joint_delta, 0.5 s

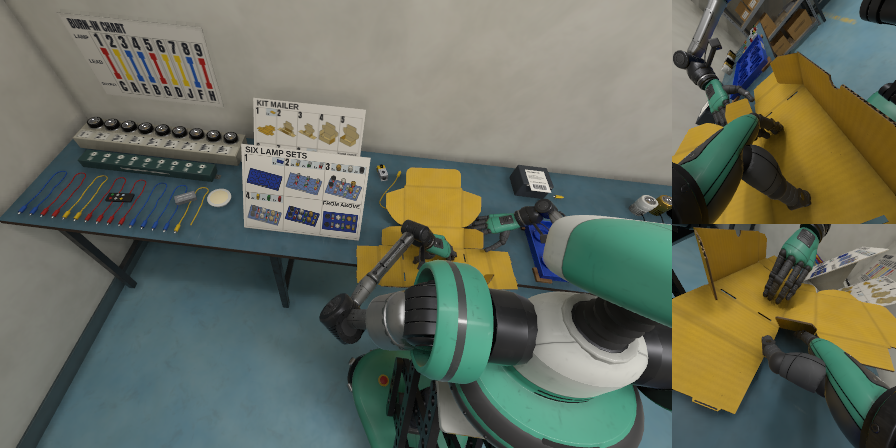R joints 45 28 -46 64 86 -74 -80, 505 -128 806, 0 5 -100, -6 100 5, 59, tips 73 71 89, 24 138 103, 3 152 104, -18 147 95, -40 123 85. L joints 11 32 -29 110 57 -69 -54, 382 79 818, 13 -2 -99, -11 99 -3, 96, tips 20 11 122, 21 -106 124, 7 -106 124, -12 -107 122, -28 -105 102. Torso joints 314. Base. Camera -171 385 1746, 58 4 -82, 13 -99 5

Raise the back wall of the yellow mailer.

R501499504498509496492503t500500500i502507493m503501498r500500500l500500500 L552472487420525454505500t493496500i500500500m494498502r500501500l500500500 B500500500
